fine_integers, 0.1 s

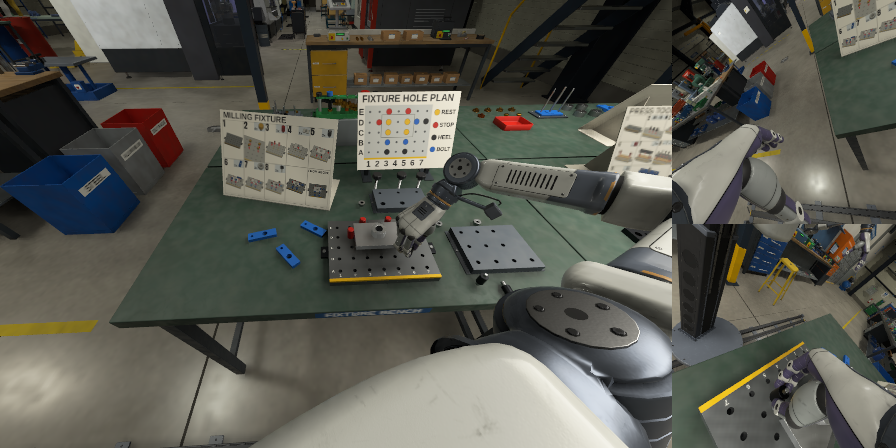R 347 -378 942, 1 -1 -100, -1 100 -1, 12, tips 15 33 124, 24 60 126, 6 60 125, -10 43 56, -22 41 51. L 412 464 1136, 0 0 -100, -100 0 0, 96, tips 15 12 123, 21 -106 124, 4 -106 125, -13 -107 122, -28 -104 102. Base. Head -28 47. Camera 121 -37 1416, 61 -32 -73, -47 -88 0
34748,-37782,94238,-166,31358,-99,1193,1533,3291,12415,2369,6012,12554,591,5955,12511,-987,4281,5589,-2161,4104,5087,41186,46405,113601,-22210,22216,4,9600,1500,1198,12309,2111,-10565,12424,398,-10619,12530,-1256,-10691,12154,-2816,-10436,10223,0,0,0,-4850,8126

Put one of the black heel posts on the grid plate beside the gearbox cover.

33653,-34799,93682,-1236,31421,-21,0,1715,4682,12000,2259,5264,12340,559,5386,12219,-1026,4242,5584,-2091,4028,5154,41206,46392,113596,-22206,22223,1,9600,1501,1195,12310,2112,-10563,12425,398,-10616,12531,-1256,-10692,12153,-2816,-10435,10223,-2,-2,0,-4843,8125
